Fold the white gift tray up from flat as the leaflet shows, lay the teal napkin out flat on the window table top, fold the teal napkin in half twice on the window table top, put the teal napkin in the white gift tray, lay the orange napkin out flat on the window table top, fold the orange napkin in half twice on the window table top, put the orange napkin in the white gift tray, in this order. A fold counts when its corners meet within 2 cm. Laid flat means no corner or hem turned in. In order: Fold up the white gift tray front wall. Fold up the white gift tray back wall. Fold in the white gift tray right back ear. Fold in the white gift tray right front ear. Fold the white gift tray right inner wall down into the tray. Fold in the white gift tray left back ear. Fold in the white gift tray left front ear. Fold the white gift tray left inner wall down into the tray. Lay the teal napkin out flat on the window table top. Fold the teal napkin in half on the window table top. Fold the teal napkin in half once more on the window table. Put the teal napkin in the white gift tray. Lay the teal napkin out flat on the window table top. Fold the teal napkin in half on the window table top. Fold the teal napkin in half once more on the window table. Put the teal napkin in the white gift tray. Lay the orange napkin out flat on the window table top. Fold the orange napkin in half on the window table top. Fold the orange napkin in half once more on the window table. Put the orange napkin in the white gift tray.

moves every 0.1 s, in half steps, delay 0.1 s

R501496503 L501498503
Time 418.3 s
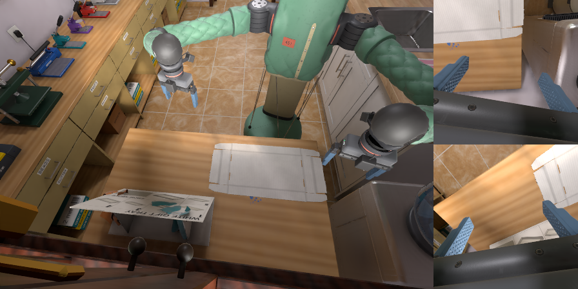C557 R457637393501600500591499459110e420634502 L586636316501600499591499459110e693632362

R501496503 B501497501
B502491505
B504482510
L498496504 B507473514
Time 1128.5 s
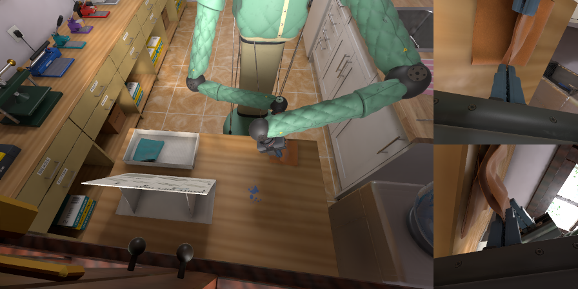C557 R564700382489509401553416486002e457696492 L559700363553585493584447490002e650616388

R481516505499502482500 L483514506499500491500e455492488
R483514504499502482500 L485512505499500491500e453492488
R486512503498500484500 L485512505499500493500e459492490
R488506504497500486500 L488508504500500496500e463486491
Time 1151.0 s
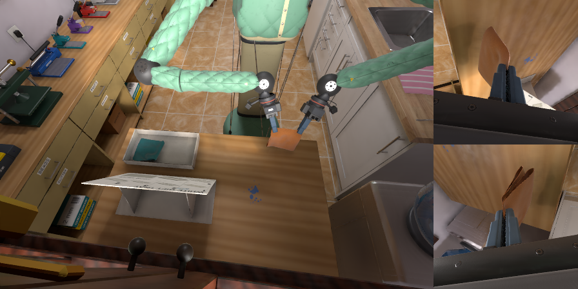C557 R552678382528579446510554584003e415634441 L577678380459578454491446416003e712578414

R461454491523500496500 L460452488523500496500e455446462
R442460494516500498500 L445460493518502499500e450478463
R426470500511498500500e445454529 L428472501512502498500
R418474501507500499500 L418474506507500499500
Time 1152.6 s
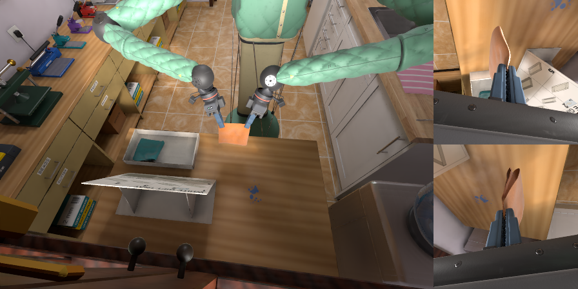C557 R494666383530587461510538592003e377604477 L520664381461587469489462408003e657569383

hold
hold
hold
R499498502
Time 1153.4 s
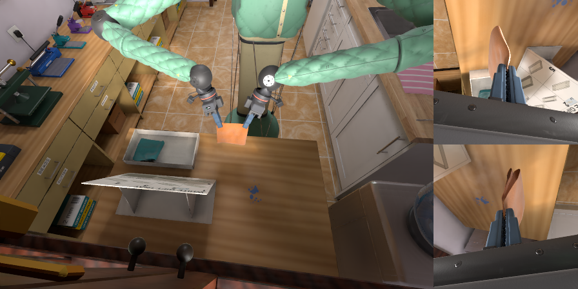C557 R492665383530587461510538592003e376603478 L518664381461587469489462408003e655569382

B508472500
B510465500
B512458500
B513455500
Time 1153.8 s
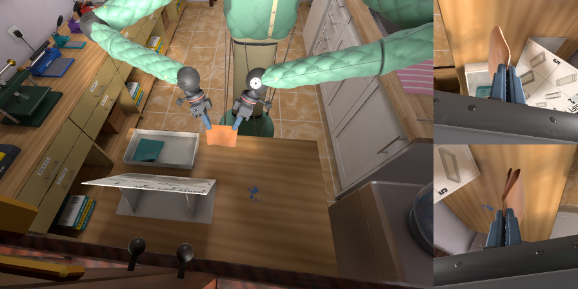C557 R479666380530587461510538592003e364603477 L505665378461587469489462408003e643569380

B513451500
B514448500
B515446500
B515448499
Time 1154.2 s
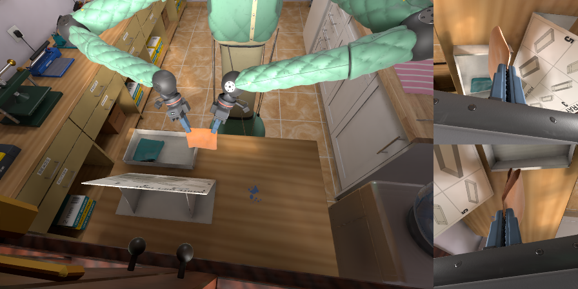C557 R457666377530587461510538592003e343603473 L482664375461587469489462408003e622569377

B514450499
B513451500
B512456500
B511462499
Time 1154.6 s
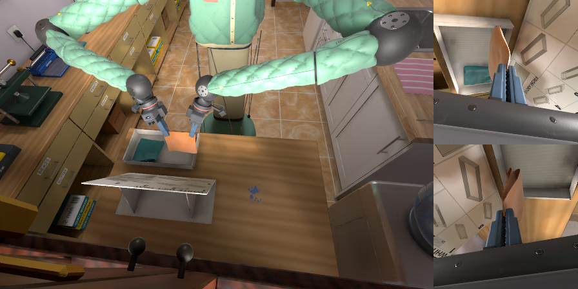C557 R435666374530587461510538592003e320603470 L460665372461587469489462408003e600569374

B509468499
B507476500
B505483500
B502491500
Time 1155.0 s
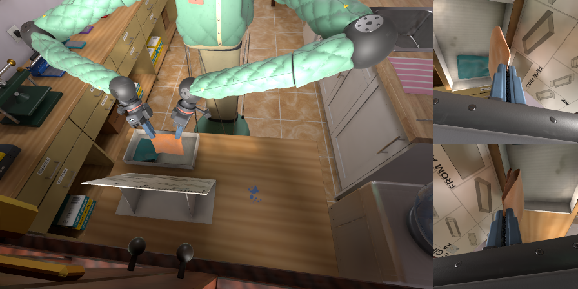C557 R422666372530587461511538592003e306603468 L447665370461587469489462408003e586569372

hold
hold
hold
hold
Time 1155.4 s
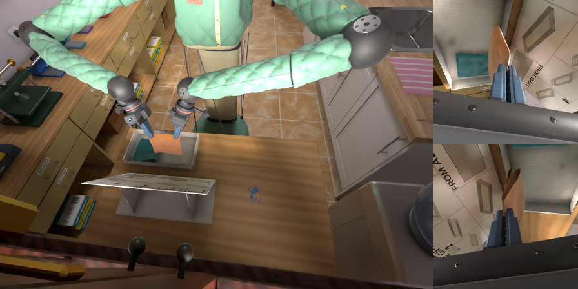C557 R421665373530587461510538592003e304603468 L447664370461587469489462408003e584569372

hold
hold
hold
hold
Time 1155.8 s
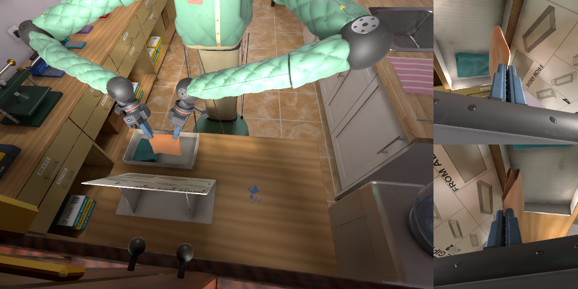C557 R420666372530587461511538592003e304603468 L446665370461587469489462408003e583569372

hold
hold
hold
hold
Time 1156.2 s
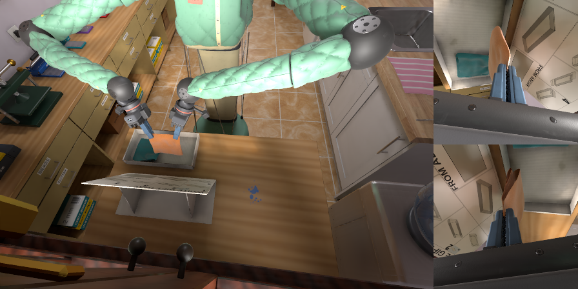C557 R421666372530587461510538592003e304603468 L446665370461587469489462408003e583569372

R506512500 L504512502
R511524500 L511526500
R513530499 L513532499
R513530499 L513530499
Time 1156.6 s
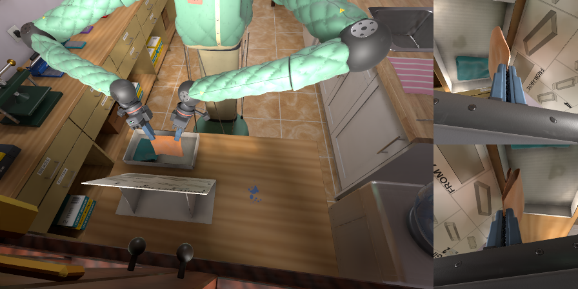C557 R422669372530587461511538592003e305605467 L447668370461587469489462408003e584571372

R513532499 L513530501
R513530501 L512528498
R509524499 L508524497
R504518495497500501500 L504518495e490512498
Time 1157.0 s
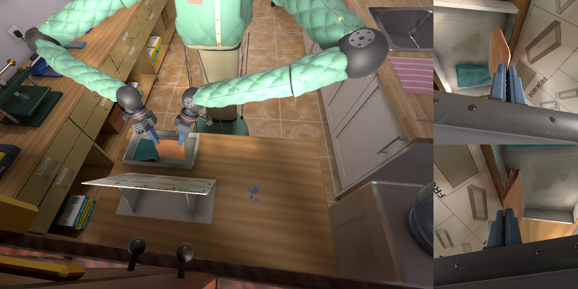C557 R424677371530587461510538592003e306609465 L449675369461587469489462408003e585576372

R501514492 L503514493497500501500
R501512492 L501514492
R501512492 L503514493
R501512492497500501500 L502514494
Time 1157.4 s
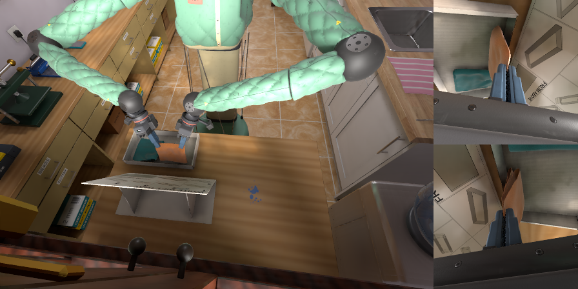C557 R424680369530587460510539592003e307611464 L449679367461586468489461409003e585579372

R502508496 L502508496497500501500
hold
L503496503500500500500
hold
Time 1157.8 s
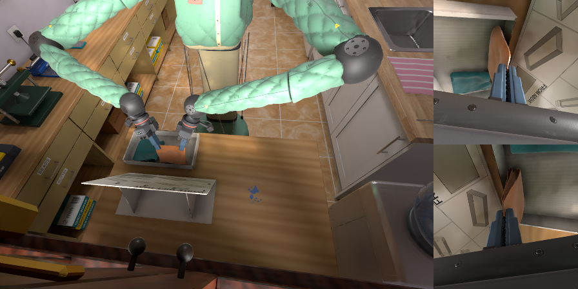C557 R424682368529586459510540591003e308612464 L449681366460586467489460409003e585581372

R502496501
hold
hold
hold
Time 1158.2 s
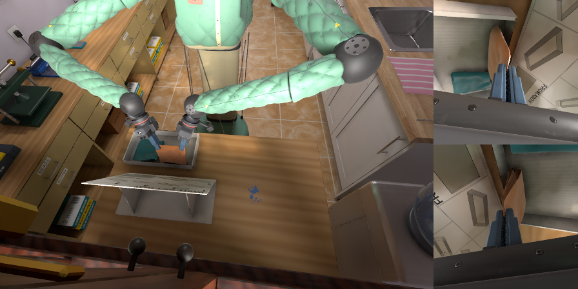C557 R424682368529586459510540591003e308612464 L449681366461586467489460409003e585581372

R502496501
L501498503
hold
hold
hold
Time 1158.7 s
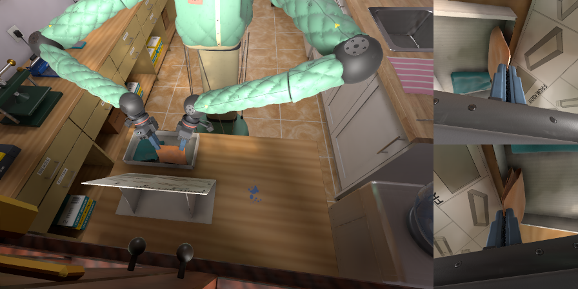C557 R424682368529586459510540591003e308612464 L449681366461586467489460409003e585581372

R503508499 L503508499498500499500
R501520498497500501500 L503518499496500500500
R502524505493500501500 L501522507493500501500
R503522514491500501500 L502524516491500501500e494530500
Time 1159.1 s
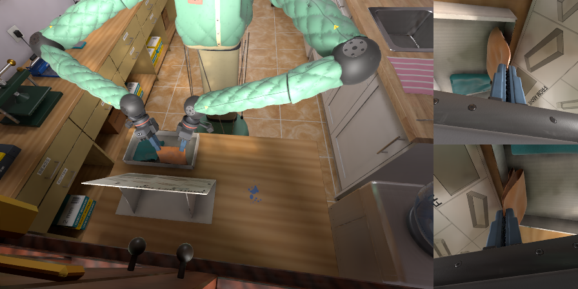C557 R424684368529586459510540591003e308613464 L449683366461585466489459409003e585583372

R504522521491500501500 L505524524491500501500
R505520524491500501500e500512511 L505520524493500501500
R507522526491500501500 L507520525493498501500
R507522526493500501500 L507522526491500501500
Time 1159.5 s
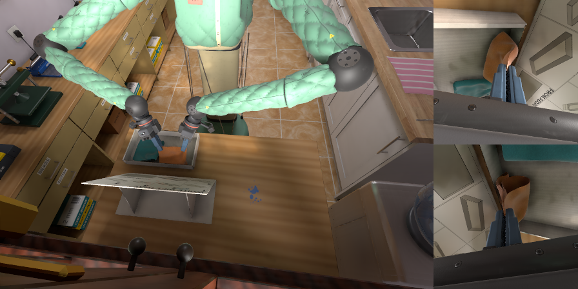C557 R424689371529583453510546588003e308616468 L449688369460583461489454412003e585589373

R507524526493500501500 L504524527491500501500
R505522524491500501500 L504520523493500501500
R505522526493500501500 L504522523493500501500
R505522526493500501500 L504522523493500501500
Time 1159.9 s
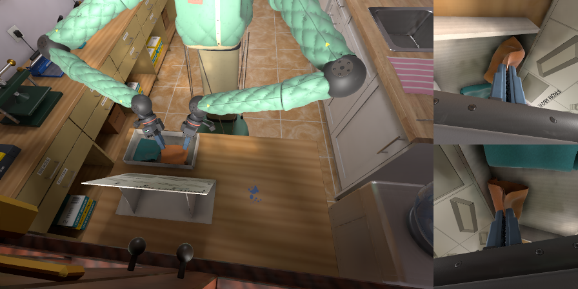C557 R425695376528581448510551585003e308620472 L450693374460580456490449415003e585597374

R505522524493500501500 L503522525493500501500e490530503
R504522523493500501500 L504522523493500501500
R504522523494500500500 L503522525495500502500
R505520524494500500500 L504520523495500502500
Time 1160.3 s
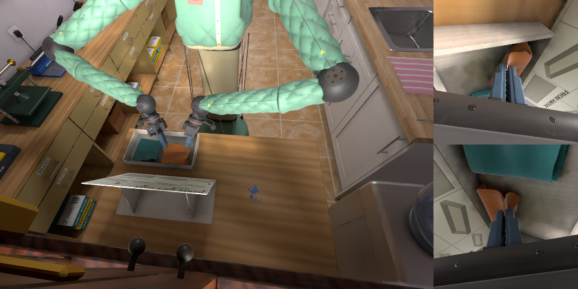C557 R425700381528578444509556583003e308624476 L450699379459578452490444418003e584604376

R506518522 L504518521496500500500
R505516519497500501500 L504518521496500500500
R504516517497500501500 L505516519
R501516518496500500500 L506516517497500501500e492516503
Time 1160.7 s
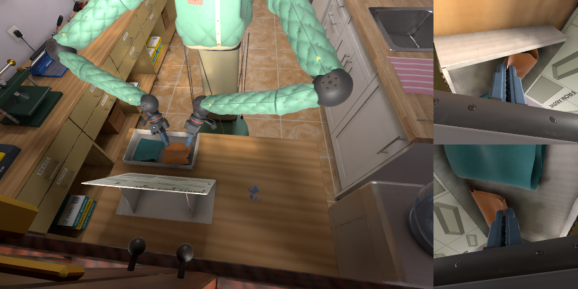C557 R426705385528577442509558581003e308627479 L451703384458576450491441420003e583610377

R503516519496500500500 L506518517496500500500
R504514517 L504516517
R504508512
R502502505499500502500 L502500505
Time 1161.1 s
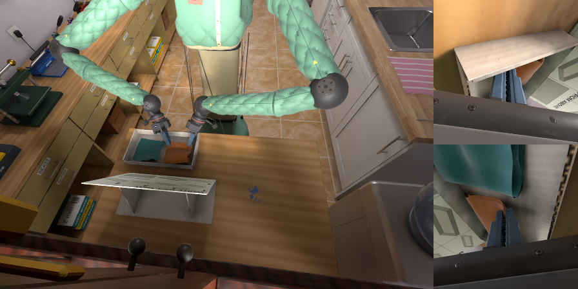C557 R426709388528575440509560579003e308630482 L452708387458574448491439421003e583614378

hold
hold
R502498501500500500515 L502498501500500500514
R502498501500500500506 L502498501500500500506
hold
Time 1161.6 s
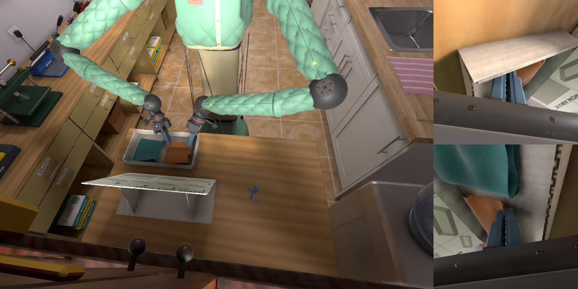C557 R426709389527575439508561579003e308630483 L452708387458574448491439421003e583615378

hold
hold
hold
L503496503
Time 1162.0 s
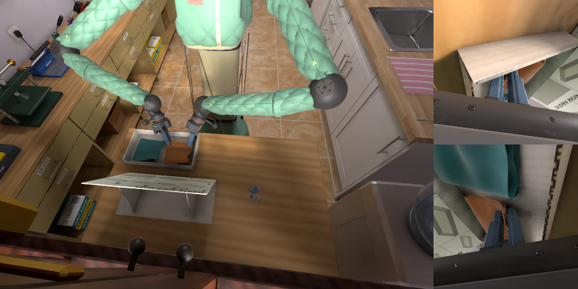C557 R426709389527575440508561579009e308630483 L452708387458574448491439421009e583615378

R501494507 L504494506
R504490512503500499500 L503490510
R503488514 L504488512502500501500
R501486513502500501500 L505486515
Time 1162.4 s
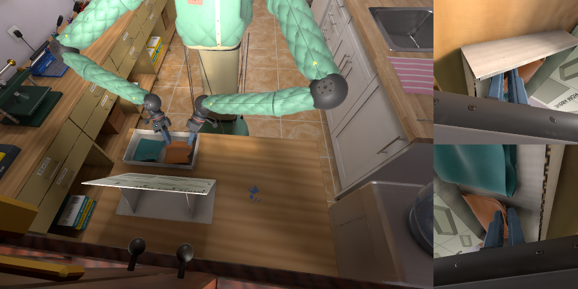C557 R427708390528575440509560580009e308630483 L452707389458575448491440421009e583615378

R501484513504500500500e497484492 L506484513504500500500
R503482514506500500500 L503480514507500499500
R503478514506500500500 L503478514507500499500
R505478515507500499505 L505478515507500499505
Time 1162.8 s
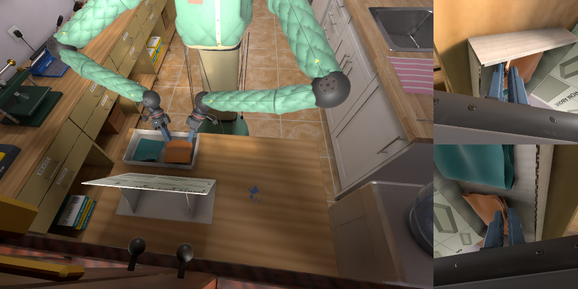C557 R427705393527577443509557582009e307627483 L452704391459577451490443418009e584613378

R504468510510500497500 L503470508509500499500
R504460506513500499508 L501460503513500499508e501456487
R502454501515500500500 L502454501516500498500
R503452499518500499509 L502452501516500498509
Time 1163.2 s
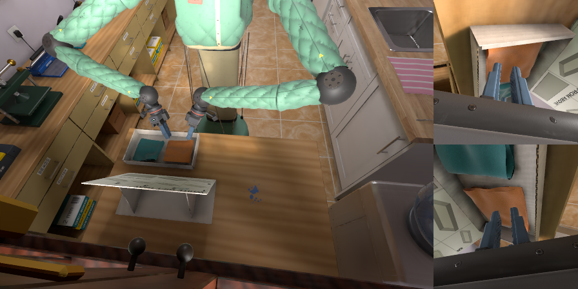C557 R427698394528581449510550586017e305623482 L453697392460581457490450414017e585607377

R502454496518500499500 L500454496518500499500
R500458489518498499509 L500458489518500499509e500442489
R500460485518498499500 L500460485516500498500
R500460485516500498510 L500460485516500498510
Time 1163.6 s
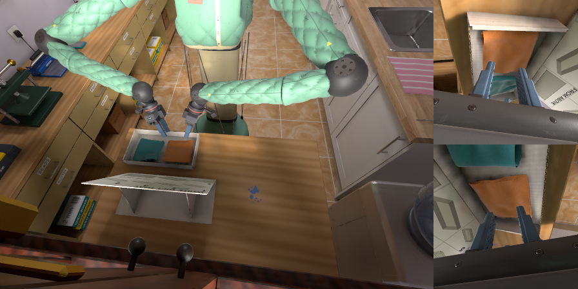C557 R426689392530587460510539592035e304616477 L452688390461586468490461409035e586596375

R500460485516500498500 L500460485518502499500
R500458485518500499500 L500456485518502499500
R502470490513500499500 L501468492512500498500
L503488499
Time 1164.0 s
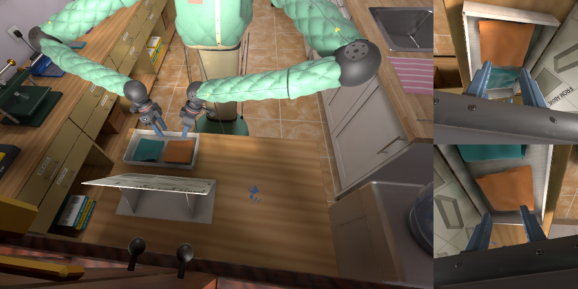C557 R426681389531591471510527596045e305611472 L452680387462590479489472405045e587585373

R501496503
R501496503
hold
hold
hold
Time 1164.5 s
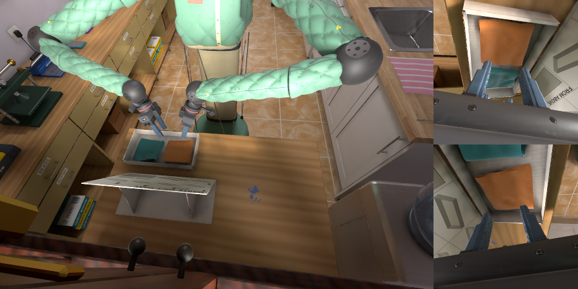C557 R426681389531591472510526596045e305610471 L452680387462590479489473404045e587583373

R504500502 L504500502
hold
hold
hold
R495500485496500500493 L500500483497500501493
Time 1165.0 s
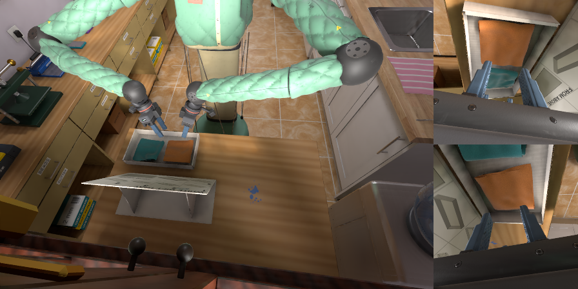C557 R426681389531591472510526596045e305611471 L452680387462590479489473404045e587584373

R486504466491500501481e503498488 L500504463493500501481
R478508448488500502500 L500510442488500502500e496500498
R472510435486500503472 L500512431487500501488
R469510432484500502500 L500512425484500502500
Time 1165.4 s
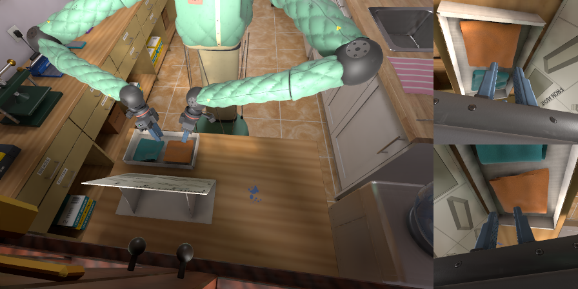C557 R422683380530589466510532594016e305610470 L451682377462589474489467406016e587584373

R469514433484500502495 L501516427484500502495e494512500
R475518434484500502500 L500520426484500502500
R485528436487502501494 L495528431486500503493
R489536435487502501500 L494538435486500503500
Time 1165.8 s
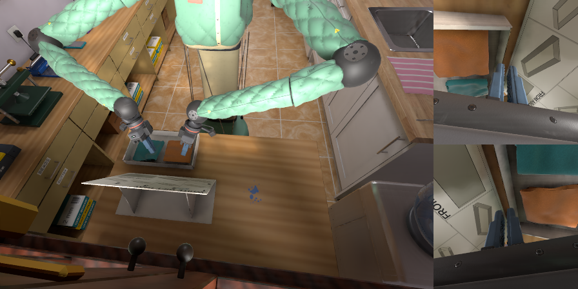C557 R416687365529585457509542590000e306611469 L451686361460585465489457410000e587585373

R492538434487500501500 L494540435487500501500e476532497
R493540443490500503500 L494540441490498503500
R495540455493500501500 L495540453493498501500
R499532470 L498534467
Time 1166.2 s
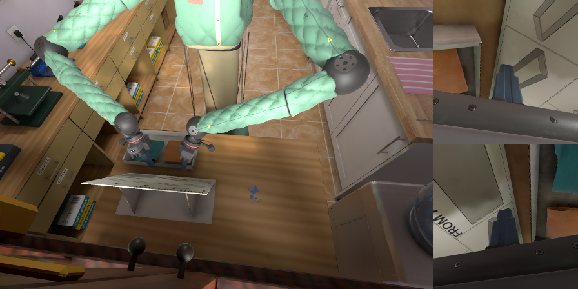C557 R414696352529582451509549587000e310617464 L449696347460581458490451414000e584592373

R499524480 L498526478
R502510490 L499514491
hold
hold
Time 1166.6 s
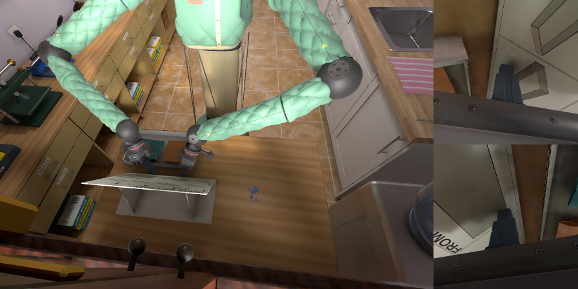C557 R414701347529581450509550586000e313620461 L448701343460581457490450414000e582596374

L504498502
hold
R502498501
R501498498 L501496498
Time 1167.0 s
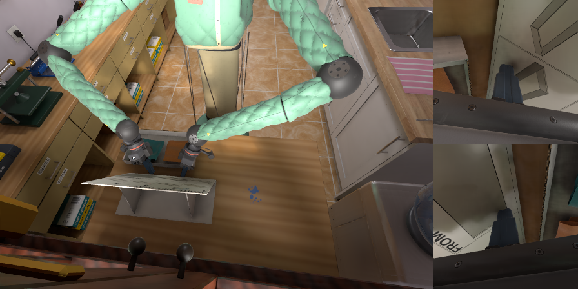C557 R414701347529581450509550586000e313620461 L448701343460581457490449414000e582597374

R501498492 L499496491e483494493
R501498487 L499498487
R500498485 L499498487
R499496482 L500498485
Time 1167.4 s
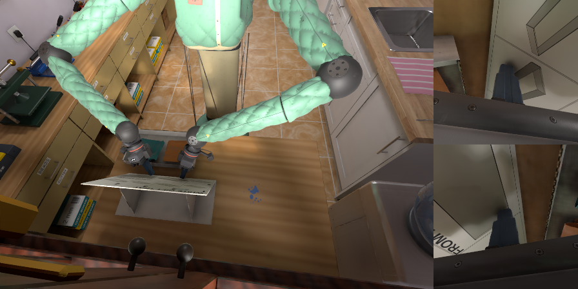C557 R413701345529581450509550586000e313621460 L448701341460581457490449414000e581596373

R500498478 L497498480
R501498477e516498472 L497496475
R500498474 L496496473
R499496471 L498496473
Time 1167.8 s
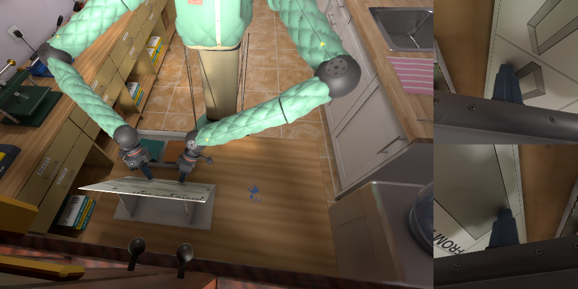C557 R413701340529581450509550586000e315620457 L447701336460581457490450414000e579594372

R499496471 L498496473
R499496471 L499496471
R498496473 L500498472e476494495
R498496473 L500498474
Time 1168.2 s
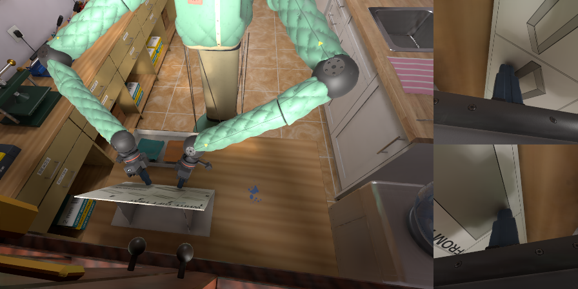C557 R412701333529581450509550586000e317620453 L446701329460581457490450414000e577593372

R498496473 L500498474
R500498474 L498498473
R499498476 L498496473
R499498480 L499496482
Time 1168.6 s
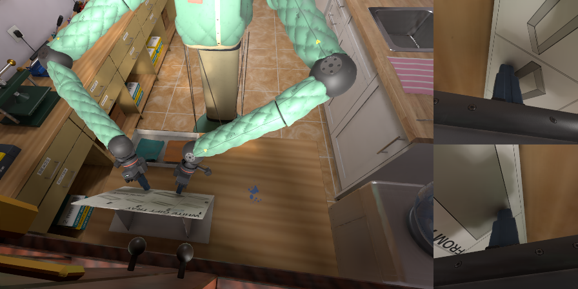C557 R411701327529581450509550586000e319619450 L445701323460581457490450414000e575592371

L500496494
hold
hold
hold
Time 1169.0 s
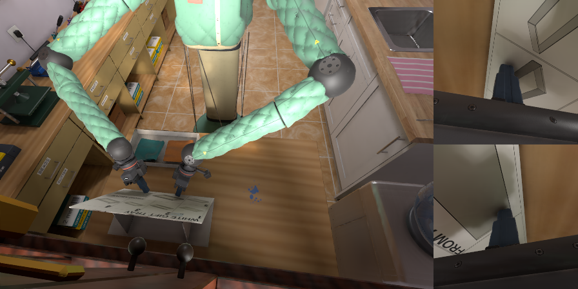C557 R411701325529581449509550586000e320619448 L445701321460581457490450414000e574591371

hold
R501486518500500500514 L506488517500500500514
R503476536500500500510 L508478533500500500510e503488499
R505464556502500501500 L509466551502500501500
R506456569502500501510 L511458563504500500513
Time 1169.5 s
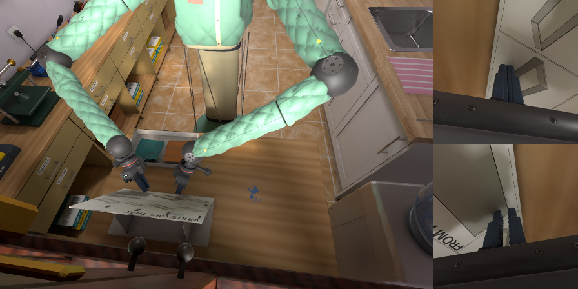C557 R411699329529581450509550586014e318619451 L446699324460581457490450414010e575590371

R497450570504500500500 L514454566504502500500
R489446569509500499523 L517450565507500499527
R484446567511500500500 L516450562509500499500e515464500
R482448566509500499514e470462531 L516448561509500499515
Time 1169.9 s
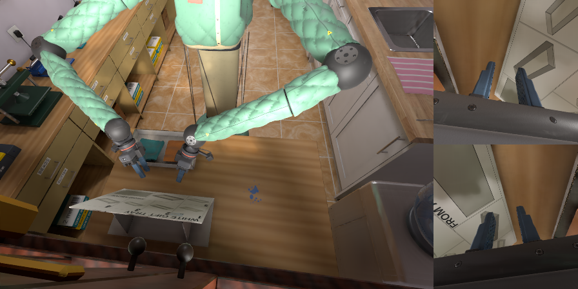C557 R410689343529583452510547588039e311613460 L448689338460582460490453413037e582585372

R480448565510500497500 L518448563510500497500
R480442565510500497514 L518442563510500497514
R481448568512498498500 L519448564511502500500
R481446568511498500513 L520448562511500500513e516464504
